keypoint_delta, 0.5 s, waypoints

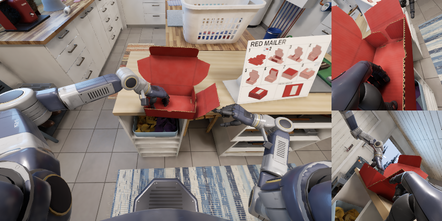R 248 500 315, -71 64 29, -60 -77 24, 73, tips 15 -12 123, 15 108 123, 6 44 75, -10 40 67, -21 39 60. L -32 507 394, 0 100 0, -91 0 -42, 44, tips 15 -17 125, 21 -76 126, 4 -76 125, -12 -77 121, -28 -79 109. Base. Head 0 54. Camera 1425, 0 81 58, 100 0 0

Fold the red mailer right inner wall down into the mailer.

R500500501497497500503504498t500500500i503497501m499506524r499502516l500499508 L499509499496500497504500501t502500500i500497500m501500500r500500500 B500500500
